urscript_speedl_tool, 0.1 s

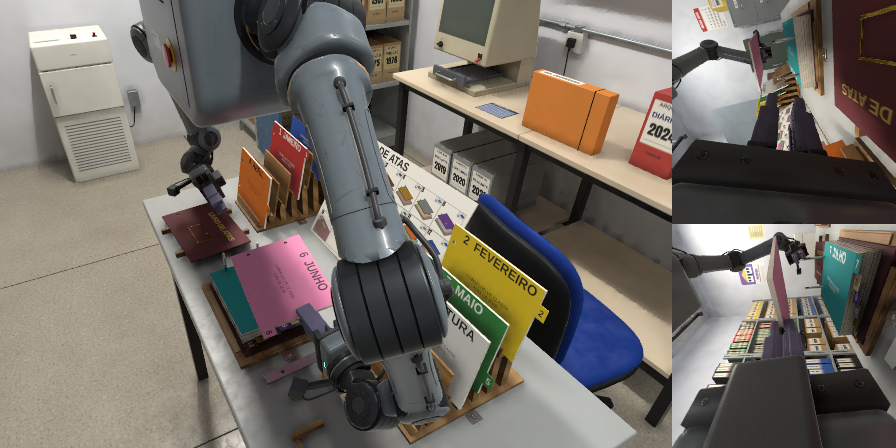R -52 619 622, -52 -4 85, 6 99 9, 4. L -299 670 1062, 47 11 -88, 27 93 26, 17. Base. Camera 773, 0 57 82, 100 0 0

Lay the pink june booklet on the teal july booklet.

speedl(in_tool([0.009, 0.051, 0.265, -0.12, -0.30, 0.27]), a=5) # right
rq_move(255) # right
speedl(in_tool([-0.053, -0.001, -0.297, 0.00, -0.09, 0.82]), a=5) # left
rq_move(208) # left
set_base([0.000, 0.000, 0.00])
